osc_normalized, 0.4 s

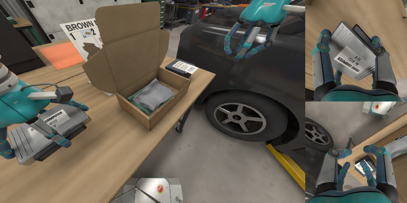R 474 -264 1016, 0 0 -100, 53 85 0, 33, tips 0 -23 123, 32 0 124, 0 23 123, -31 0 123. L 274 239 923, 2 2 -100, -63 -77 -3, 108, tips 0 56 130, 76 0 122, 0 -65 125, -77 0 121. Base. Head 0 48. Camera 155 0 1148, 67 0 -74, 0 -100 0

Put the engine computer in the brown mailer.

[0.000, 0.000, 0.000, 0.000, 0.000, 0.000, 0.48, 0.000, 0.000, 0.000, 0.000, 0.000, 0.000, 0.000, 0.000, 0.000, 0.000, 0.000, 0.000, 0.058, -0.523, 0.024, 0.019, -0.014, -0.030, -0.47, 0.000, 0.000, 0.000, 0.000, 0.000, 0.000, 0.000, 0.000, 0.000, 0.000, 0.000, 0.000, 0.000, 0.000, 0.000, 0.000, 0.000]
